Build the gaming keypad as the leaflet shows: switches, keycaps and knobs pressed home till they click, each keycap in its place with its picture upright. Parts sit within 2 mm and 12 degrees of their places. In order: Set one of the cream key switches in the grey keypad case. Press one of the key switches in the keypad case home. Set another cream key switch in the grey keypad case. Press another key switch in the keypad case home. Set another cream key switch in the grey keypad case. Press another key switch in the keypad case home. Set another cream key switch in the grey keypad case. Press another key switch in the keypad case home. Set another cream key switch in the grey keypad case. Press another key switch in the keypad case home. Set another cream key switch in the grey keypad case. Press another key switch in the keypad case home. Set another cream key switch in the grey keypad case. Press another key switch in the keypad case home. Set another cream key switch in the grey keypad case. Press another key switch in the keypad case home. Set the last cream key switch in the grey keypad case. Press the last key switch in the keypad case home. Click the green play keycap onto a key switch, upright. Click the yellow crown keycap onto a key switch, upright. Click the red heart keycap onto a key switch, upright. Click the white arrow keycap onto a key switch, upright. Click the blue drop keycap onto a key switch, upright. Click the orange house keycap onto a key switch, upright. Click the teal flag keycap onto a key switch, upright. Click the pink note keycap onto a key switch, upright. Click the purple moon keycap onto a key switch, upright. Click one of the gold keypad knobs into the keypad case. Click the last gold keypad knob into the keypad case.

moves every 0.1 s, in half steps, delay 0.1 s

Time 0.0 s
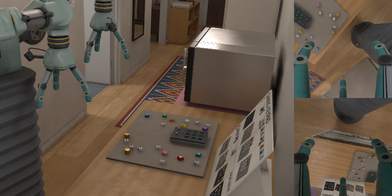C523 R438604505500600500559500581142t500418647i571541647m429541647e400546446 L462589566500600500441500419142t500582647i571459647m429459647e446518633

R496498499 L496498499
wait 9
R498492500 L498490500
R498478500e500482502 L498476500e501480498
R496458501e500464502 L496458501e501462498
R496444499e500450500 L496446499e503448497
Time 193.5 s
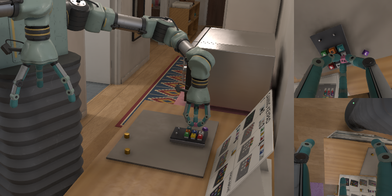C523 R432592477500600500565500576142t500418647i571541647m429541647e382536428 L550654570500600500509500600015t500515647i513492647m487492646e515579629

L496506501i496503497m503501499
L496506501
L498504500
hold
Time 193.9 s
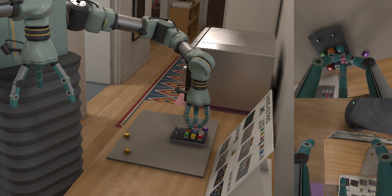C523 R432592477500600500565500576142t500418647i571541647m429541647e382536428 L550656570500600500508500600015t500515647i513492646m486492646e515580629

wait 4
L496496499
hold
L496496499
L496496499
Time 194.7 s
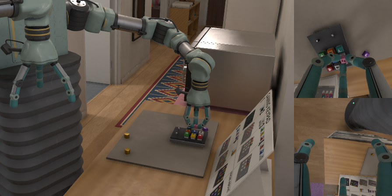C523 R432592477500600500565500576142t500418647i571541647m429541647e382536428 L550656570500600500508500600015t500515647i513492646m486492646e515580628

Lt500496498i496502499m504501499
hold
hold
L498500499
L498504499
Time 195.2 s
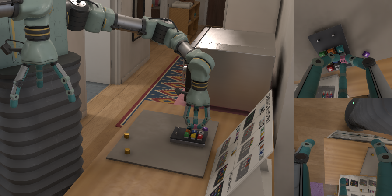C523 R432592477500600500565500576142t500418647i571541647m429541647e382536428 L550656569500600500508500600015t500514646i514492647m487492647e515580628

L498506499
L496506499
L496506499
L496504499
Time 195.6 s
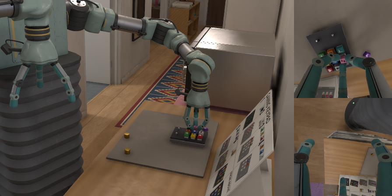C523 R432592477500600500565500576142t500418647i571541647m429541647e382536428 L550658569500600500508500600015t500514646i514492647m487492647e515581628

L498502500
hold
hold
hold
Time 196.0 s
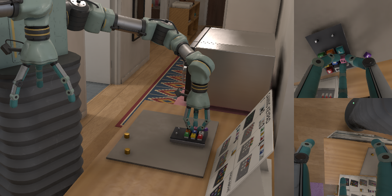C523 R432592477500600500565500576142t500418647i571541647m429541647e382536428 L550659569500600500508500600015t500514646i513492646m487492647e515581628

L496500499
L496502501497500505500t500495498i492505496m508505496
L498506500494500510500t500493497i489507494m511507494
L498508500495500512500
L498508500494500510500t500492496m512505494
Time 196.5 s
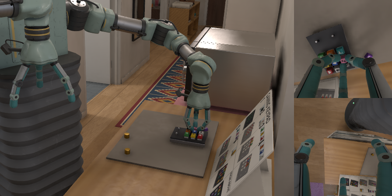C523 R432592477500600500565500576142t500418647i571541647m429541647e382536428 L550659569495600498508503600013t500514646i512493646m486493646e515582627

hold
Li491505495
Lm511504495
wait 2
L494500499
L494496499t500494498i493505497m509503496
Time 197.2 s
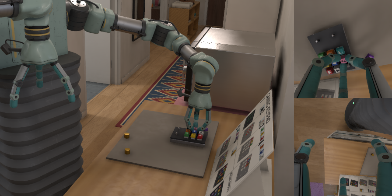C523 R432592477500600500565500576142t500418647i571541647m429541647e382536428 L550660569493600496508505600013t500514646i512492645m487493646e515582627

L494494499500500502500t500498499i498502499m503501499
L494492499502500500500t500501500i501500500m499500500
L494488499504500493500t500502500i502499500m498499500
L494482499508500484500m499499500
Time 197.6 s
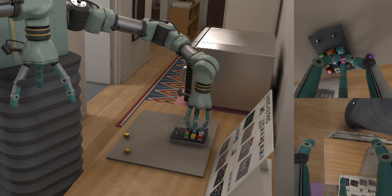C523 R432592477500600500565500576142t500418647i571541647m429541647e382536428 L550659569492600496508504600015t500515646i512492646m486493646e515582627

L496476501507502486500
L501474506t500503500i503498500m497498500
L522482532501510498500t500505500i504498500m496497500
L545492557500518500500t500505500i504498500
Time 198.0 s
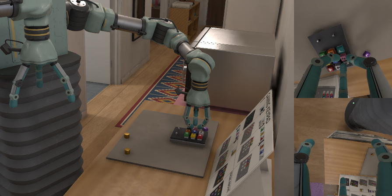C523 R432592477500600500565500576142t500418647i571541647m429541647e382536428 L550656570500600500509500600020t500518646i515491646m484492646e514579629

L559508576500524500500m498498500
L557522575500524500500i502499500
L537526553500516498500
L516522525500510498500
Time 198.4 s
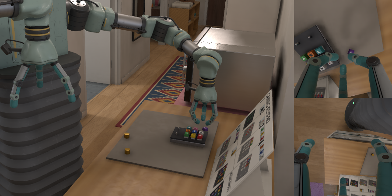C523 R432592477500600500565500576142t500418647i571541647m429541647e382536428 L561658583499600500523500597027t500522646i518489646m481489646e513579632

hold
L498502499
hold
hold
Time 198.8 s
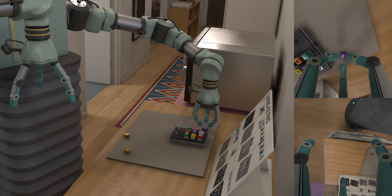C523 R432592477500600500565500576142t500418647i571541647m429541647e382536428 L562660584500600500526500597028t500522646i519489646m481489646e513580632

Li501500500
L498498500
L498506500500498500500
L498514500500496500500
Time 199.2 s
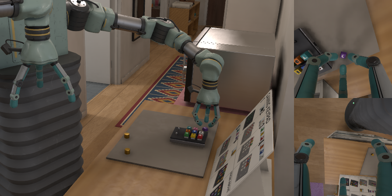C523 R432592477500600500565500576142t500418647i571541647m429541647e382536428 L562661584500600500525500597028t500522646i520489646m481489646e513580631

L496518501
L498518499t500498500i498501500m501501500
L498514499t500498499i497501499m504502498
L498510499t500499500i499501500m501500500
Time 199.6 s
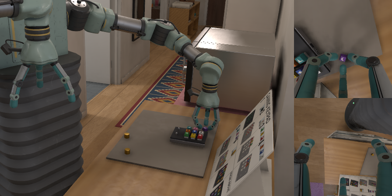C523 R432592477500600500565500576142t500418647i571541647m429541647e382536428 L562665584500600500524500597027t500521646i519489646m481490646e513582631

Lt500499499i498501499m503501499
Lt500498499i498501499m502501499
Lt500500501i500500501m501500500
Lt500499500i498501500m502501500
L496498501t500498501i498501501m501501501
Lt500496501i497502501m502501501
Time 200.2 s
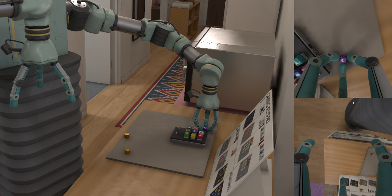C523 R432592477500600500565500576142t500418647i571541647m429541647e382536428 L562666584500600500524500597022t500519646i517490646m485491645e513583630

Lt500497501m502502501
L498496500t500496500i497502500m503502500
Lt500499500i496503500m499500500
Li498501500m499500500
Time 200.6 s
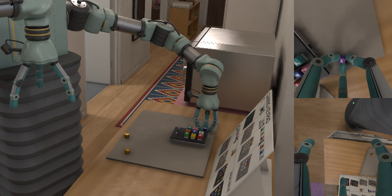C523 R432592477500600500565500576142t500418647i571541647m429541647e382536428 L562666585500600500524500597016t500516647i514492647m486492647e513583630

Lt500496498i496502498m505503498
hold
hold
L496492499i497502498
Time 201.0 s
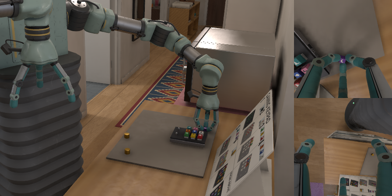C523 R432592477500600500565500576142t500418647i571541647m429541647e382536428 L562666585500600500524500597015t500515647i513492647m487492647e513583630

L496486499
L498476500500502500500
L498468500500508500500m504503498
L498454499500528500500
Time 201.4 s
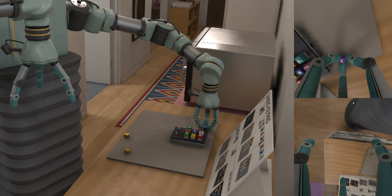C523 R432592477500600500565500576142t500418647i571541647m429541647e382536428 L562664585500600500525500597015t500515647i513492646m487492647e513582630

L495446495500548500500
L494446493500568500500
L492456492500578500500
L491472488500582500500
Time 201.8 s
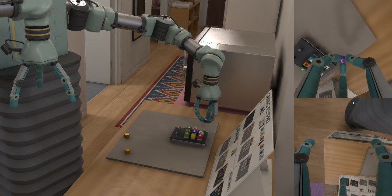C523 R432592477500600500565500576142t500418647i571541647m429541647e382536428 L562654583500600500560500580015t500515647i513492646m487492647e514576632

L490488486500582500500
L492496485500584500500
L492498483500584500500
L492496483500584500500
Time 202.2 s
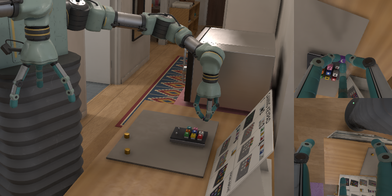C523 R432592477500600500565500576142t500418647i571541647m429541647e382536428 L561653581500600500592500539015t500515647i513492646m487492647e514575631

L490496484500584500500
L492496485500584500500
L492496485500584498500e507490486
L492496485500584498500
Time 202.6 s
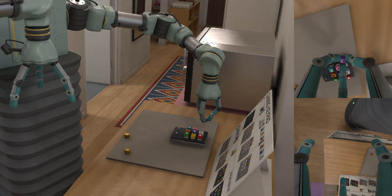C523 R432592477500600500565500576142t500418647i571541647m429541647e382536428 L560653578500600500599500486015t500515647i513492646m487492647e515574629

L490494486500584500500
L490496486500584500500
L490496486500584500500
L491498488500584500500
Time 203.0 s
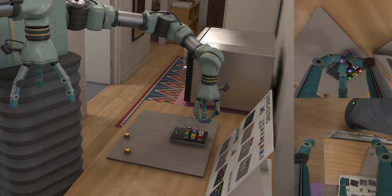C523 R432592477500600500565500576142t500418647i571541647m429541647e382536428 L559653575500600500578500437015t500515647i513492646m487492647e516573628

L490496486500582500500
L492496485500582500500
L492496485500584500500
L492496485500584500500
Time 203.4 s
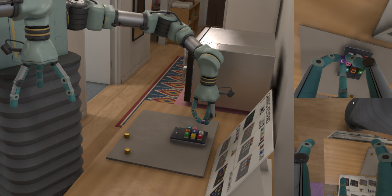C523 R432592477500600500565500576142t500418647i571541647m429541647e382536428 L558653573500600500535500406015t500515647i513492646m487492647e517572626

L492498485500584500500
L492498485500584500500
L492498485500584500500m504504498
L493496487500584500500
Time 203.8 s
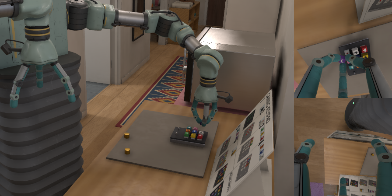C523 R432592477500600500565500576142t500418647i571541647m429541647e382536428 L557653570500600500488500401015t500515647i513492646m487492647e517571625

L490496486498584500500
L491496488500584500500
L491496488500582500500
L495498489500576500500
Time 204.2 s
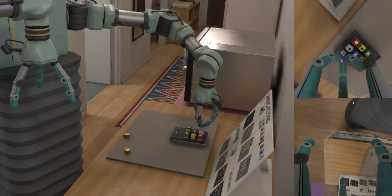C523 R432592477500600500565500576142t500418647i571541647m429541647e382536428 L556653568500600500439500421015t500515647i513492646m487493647e518570623

L496502493500566500500
L497504497500546500500
L496504501500524500500
L494506501
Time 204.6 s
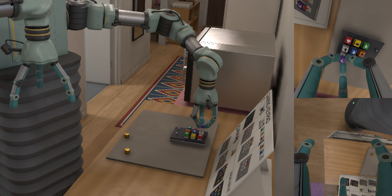C523 R432592477500600500565500576142t500418647i571541647m429541647e382536428 L556654567500600500413500450015t500515647i513492646m487493647e519570621

L494508501
L496508501
hold
hold
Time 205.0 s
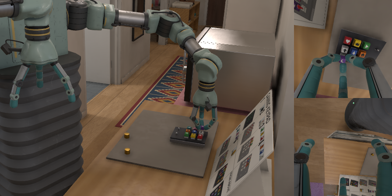C523 R432592477500600500565500576142t500418647i571541647m429541647e382536428 L556656567500600500413500451015t500515647i513492646m487493647e519571621

hold
L496500501500506498500
L498504500500510498500i498503499m505503498
L497506503500510500500
L496504501
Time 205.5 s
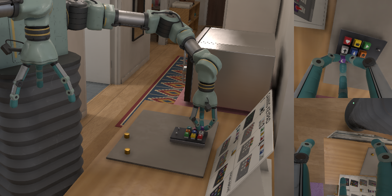C523 R432592477500600500565500576142t500418647i571541647m429541647e382536428 L556657567500600500411500454015t500515647i514493646m487492647e519571621

L496504501
L498504500
L498502500
L496500499
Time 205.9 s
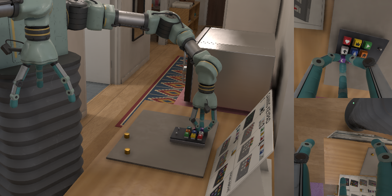C523 R432592477500600500565500576142t500418647i571541647m429541647e382536428 L556658567500600500411500455015t500516647i514493647m487492647e519572621

L496498499
hold
hold
Li496501499m504504498
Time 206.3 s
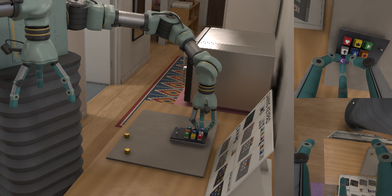C523 R432592477500600500565500576142t500418647i571541647m429541647e382536428 L556659567500600500411500455015t500516647i514493647m487492647e519572621

L496498501500496500500t500493497i492503496m507507495
L496498499500492500500t500491496i489506494m510508493
L496500499499490502500
L498502499495494505500m510507494
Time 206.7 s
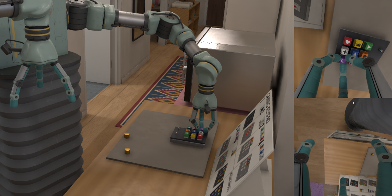C523 R432592477500600500565500576142t500418647i571541647m429541647e382536428 L555659567499600500412500453013t500515646i512492646m488493646e518572621

L498504499494498510500
L498506499492500510500
L498506499496500509500
L498506499497500505500
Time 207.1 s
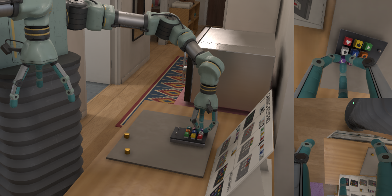C523 R432592477500600500565500576142t500418647i571541647m429541647e382536428 L556659567493600496413492451013t500515646i512492646m487493646e518573620

hold
hold
L495502497i492507495
L493500498t500493497i494505497m508505496
L493498498t500498499i498502499m503502499
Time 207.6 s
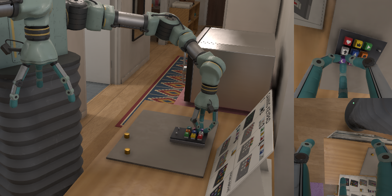C523 R432592477500600500565500576142t500418647i571541647m429541647e382536428 L556659567493600495413491451013t500515646i512492646m487493646e518573620

L493494498502500500500t500501500i501500500m499500500
L493488498504500493500t500502500i502499500m498499500
L495482497509500486500t500502500
L495476497507500486500
